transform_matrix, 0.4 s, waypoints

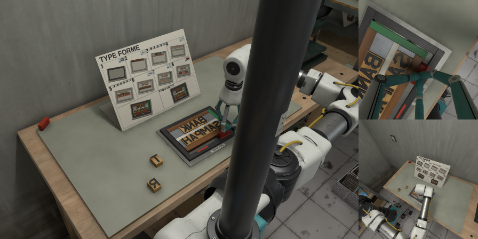R 366 -472 60, 0 0 -100, -100 7 0, 0, tips 0 -1 198, 4 3 199, -3 5 199. Base. Camera -118 246 854, 53 -52 -67, -66 -75 5
matrix: -0.069 -0.998 0.002 0.366 -0.998 0.069 -0.003 -0.472 0.002 -0.002 -1.000 0.060; gripper: 0.000; thumb: 0.000 -0.001 0.198; index: 0.004 0.003 0.199; middle: -0.003 0.005 0.199
base: 0.000 0.000 0.000

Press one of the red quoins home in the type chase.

matrix: -0.074 -0.997 0.004 0.365 -0.997 0.074 0.005 -0.473 -0.005 -0.004 -1.000 0.051; gripper: 0.065; thumb: 0.000 0.031 0.182; index: -0.036 -0.021 0.172; middle: 0.038 -0.021 0.173
base: 0.000 0.001 0.000
